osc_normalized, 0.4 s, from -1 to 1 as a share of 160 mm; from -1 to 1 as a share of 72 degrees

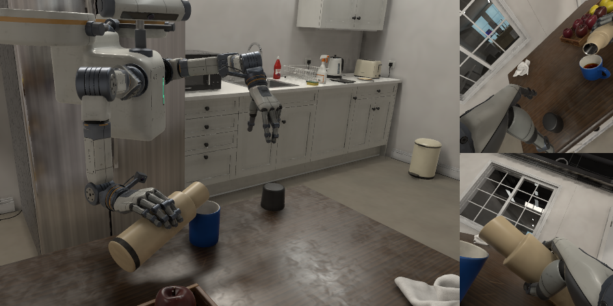R 337 -568 106, 78 -27 -57, 46 -37 81, 55, tips 16 12 124, 21 83 125, 5 81 125, -12 83 121, -27 86 108. L 486 -189 231, 0 0 -100, -62 79 0, 96, tips 15 13 123, 24 -106 124, 7 -107 125, -10 -40 66, -22 -39 60. Camera 585 -1290 539, -16 93 -32, 98 18 4

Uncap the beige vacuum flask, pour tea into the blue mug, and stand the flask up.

[0.000, 0.000, 0.000, 0.000, 0.000, 0.000, 0.18, 0.000, 0.000, 0.000, 0.000, 0.000, 0.000, 0.000, 0.000, 0.000, 0.000, 0.000, 0.000, 0.000, 0.000, 0.000, 0.000, 0.000, 0.000, 0.000, 0.000, 0.000, -1.00, 0.000, 0.000, 0.000, 0.000, 0.000, 0.000, 0.000, 0.000, 0.000, 0.000, 0.000, 0.000, 0.000, 0.000, 0.000]
